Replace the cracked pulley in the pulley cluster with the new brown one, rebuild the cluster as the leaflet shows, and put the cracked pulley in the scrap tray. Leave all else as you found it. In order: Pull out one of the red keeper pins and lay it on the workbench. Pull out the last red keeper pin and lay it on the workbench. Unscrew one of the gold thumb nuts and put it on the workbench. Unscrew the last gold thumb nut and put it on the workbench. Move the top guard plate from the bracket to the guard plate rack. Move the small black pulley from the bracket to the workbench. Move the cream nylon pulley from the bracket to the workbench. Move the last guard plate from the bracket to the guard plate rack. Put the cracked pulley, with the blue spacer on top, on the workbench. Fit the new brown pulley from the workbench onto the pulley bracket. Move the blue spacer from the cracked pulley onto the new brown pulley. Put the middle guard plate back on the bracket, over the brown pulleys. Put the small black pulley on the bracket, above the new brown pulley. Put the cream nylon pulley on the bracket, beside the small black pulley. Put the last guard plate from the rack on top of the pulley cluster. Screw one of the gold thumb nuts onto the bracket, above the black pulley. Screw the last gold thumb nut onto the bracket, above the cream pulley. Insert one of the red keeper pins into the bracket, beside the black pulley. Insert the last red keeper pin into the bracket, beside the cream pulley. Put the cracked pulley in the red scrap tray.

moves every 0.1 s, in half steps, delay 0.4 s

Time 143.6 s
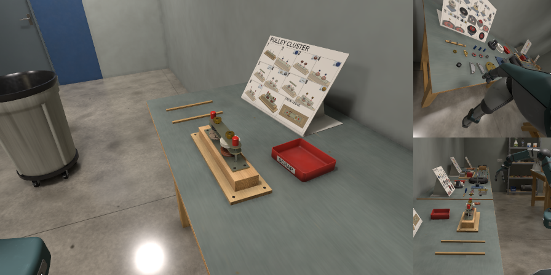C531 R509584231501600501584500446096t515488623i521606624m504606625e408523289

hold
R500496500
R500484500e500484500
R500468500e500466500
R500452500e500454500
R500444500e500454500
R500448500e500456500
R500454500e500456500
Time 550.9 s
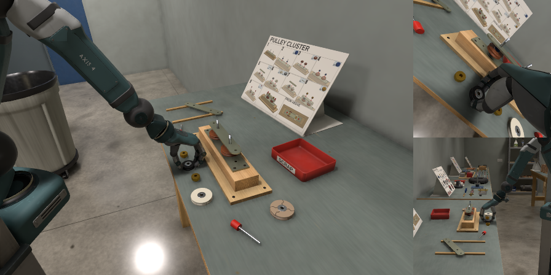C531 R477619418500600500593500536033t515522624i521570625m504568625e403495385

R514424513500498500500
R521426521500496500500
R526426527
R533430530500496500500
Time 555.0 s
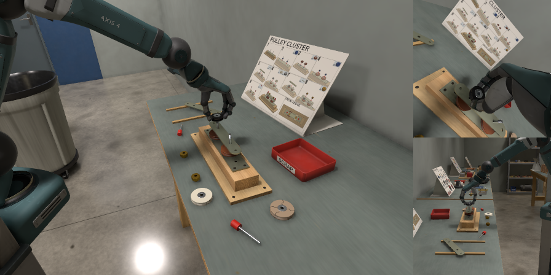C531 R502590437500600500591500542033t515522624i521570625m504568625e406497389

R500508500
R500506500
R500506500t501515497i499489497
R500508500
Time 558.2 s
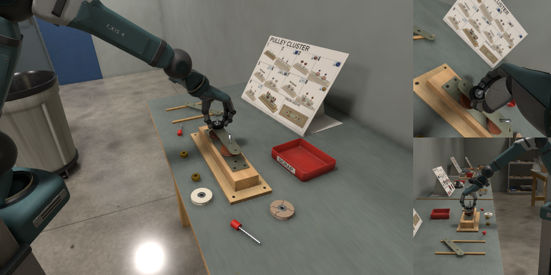C531 R502596437500600500591500542033t515522624i521570625m505569625e408498390

R500504500
R500504500
hold
hold
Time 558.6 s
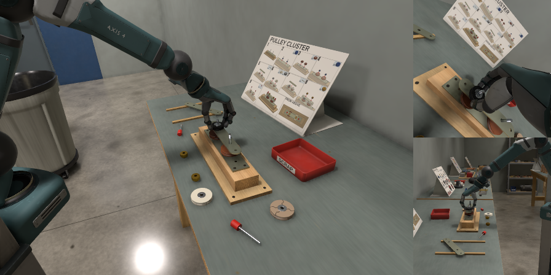C531 R502597437500600500591500542033t516522624i521570625m504568625e409499390

Rt500509498i500494499m500497499
Rt500501500i500499500m500499500
Rt500498500i500502500m500502500
Rt500496500i500504500m500504500
Rt500492500i500509500m500512500
Rt500488500i500514500m500516500
Rt499492500i500510500m500512500
Ri500504500m500505500
hold
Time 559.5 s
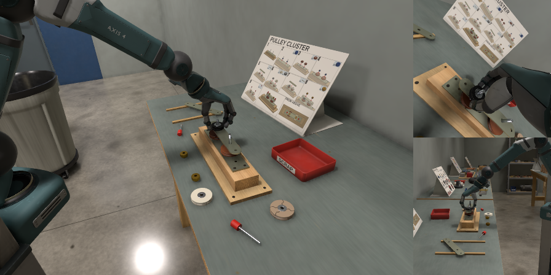C531 R502598437500600500591500542037t516519625i521573625m504570625e409499390

hold
hold
hold
R500482500t500492500i500508500m500508500
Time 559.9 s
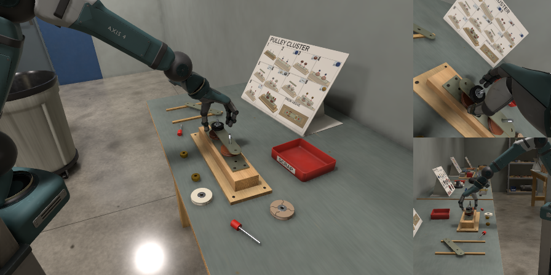C531 R502598437500600500591500542060t515509625i521584625m504584625e409499390

R500462500
R498448501
R496448497
R491456480500502500500
R484466459500506500500
R479484441500510500500
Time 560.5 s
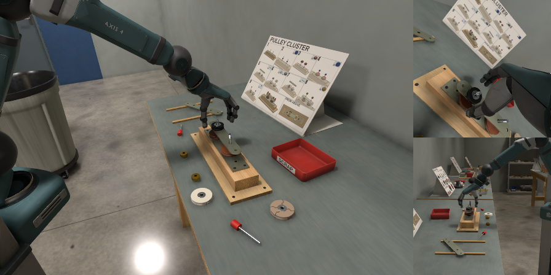C531 R502592437500600500591500542075t515502625i521591625m504592625e406497389

R477498433500512500500
R475508429500512500500
R473508426500512500500
R474510421500514500500
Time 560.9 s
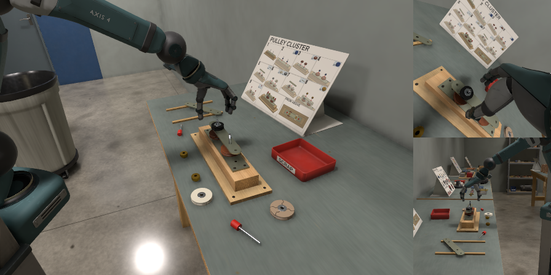C531 R499585431500600500592500539076t515501625i521592625m504592625e402495386

R479512420498514501500
R481524421498516501500
R484536422498516501500
R488542424498516501500
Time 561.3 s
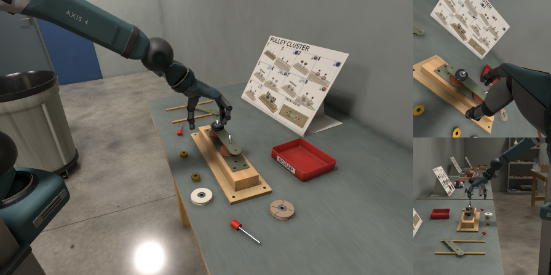C531 R494586417501600501595499531076t515501625i521592625m504592625e394492381

R492544427498514501500
R491544430500514500500
R489544435500514500500
R489546442500512500500
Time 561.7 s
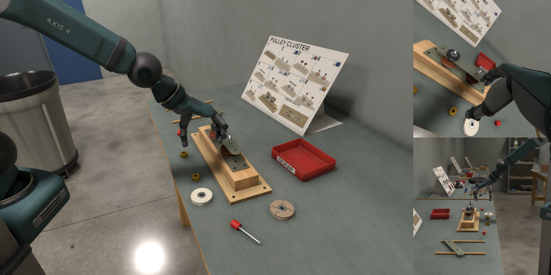C531 R490592401500600500598500520076t515501625i521592625m504592625e390491377

R492548452500510500500
R497554470500506500500
R500556484500504500500
R501554493
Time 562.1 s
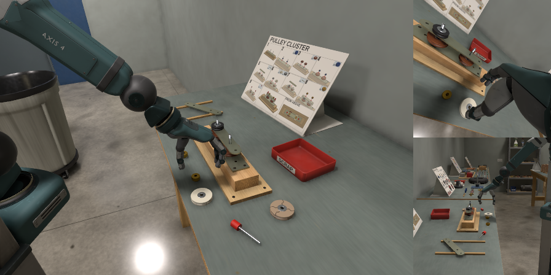C531 R488601388500600500600500510076t515501625i521592625m504592625e392491375

R500546496
R498528497
hold
hold
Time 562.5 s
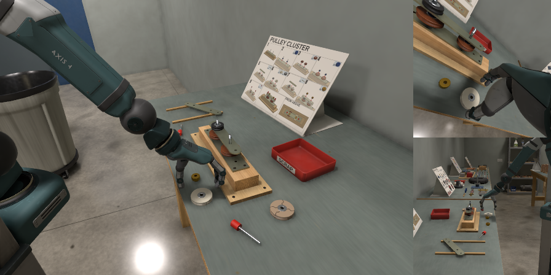C531 R487612383500600500600500505076t515501625i521592625m504592625e399493375

hold
hold
R501504502
R502506503
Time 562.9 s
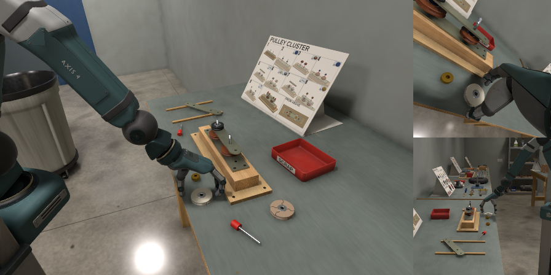C531 R487617383500600500600500505076t515501625i521592625m504592625e404495375

R504510503500498500500
R503510501
R500508500
R499508498500500500500
R499508498
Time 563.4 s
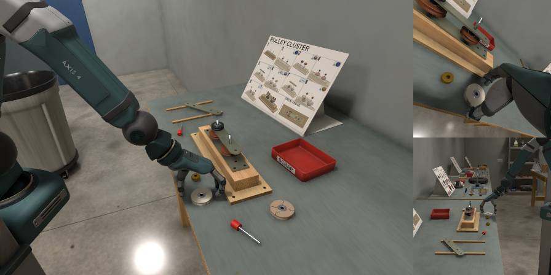C531 R487618383500600500600500505076t515501625i521592625m504592625e405495375

R500508500
R501506502
hold
hold
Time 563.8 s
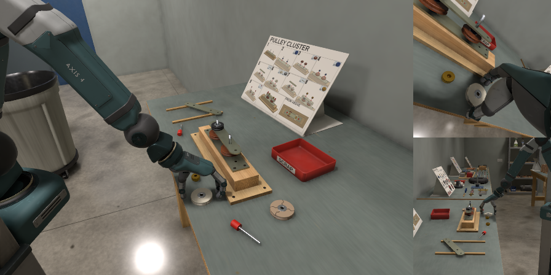C531 R488619383500600500600500506076t515501625i521592625m504592625e407496375

hold
Rt500504500i500495500m500495500
hold
Rt500504500i500495500m500495500
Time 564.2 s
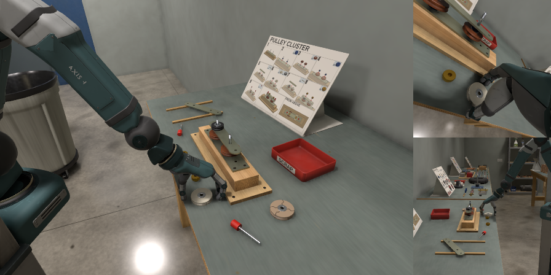C531 R488621383500600500600500506076t515501625i521592625m504592625e408496375

Rt500504500i500495500m500495500
Rt500504500i500495500m500495500
Rt500504500i500495500m500495500
Rt500504500i500495500m500495500
Rt500504500i500495500m500495500
